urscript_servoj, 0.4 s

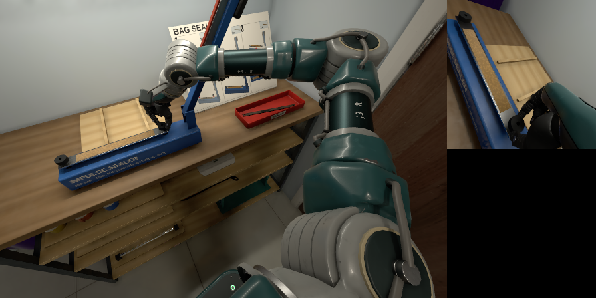R joints 109 59 -106 111 -100 54 -147, 551 -160 100, 0 0 -100, 91 41 0, 10, tips 14 30 124, 15 65 126, 7 44 70, -9 40 62, -21 39 56. Torso joints 514. Base. Camera 114 -52 471, 51 -40 -77, -62 -79 0
servoj([1.9018, 1.0378, -1.8499, 1.9460, -1.7444, 0.9493, -2.5726])
rq_move(229)
set_thumb([0.014, 0.030, 0.124])
set_index([0.015, 0.065, 0.126])
set_middle([0.007, 0.044, 0.070])
set_ring([-0.009, 0.040, 0.062])
set_little([-0.021, 0.039, 0.056])
set_torso([0.514])
set_base([0.000, 0.000, 0.0000])

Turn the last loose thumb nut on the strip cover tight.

servoj([1.8906, 0.8660, -1.8278, 2.0066, -2.0329, 1.4274, -1.6051])
rq_move(255)
set_thumb([0.016, 0.040, 0.122])
set_index([0.017, 0.054, 0.122])
set_middle([0.007, 0.044, 0.065])
set_ring([-0.010, 0.040, 0.059])
set_little([-0.021, 0.040, 0.053])
set_torso([0.515])
set_base([0.000, 0.000, -0.0001])
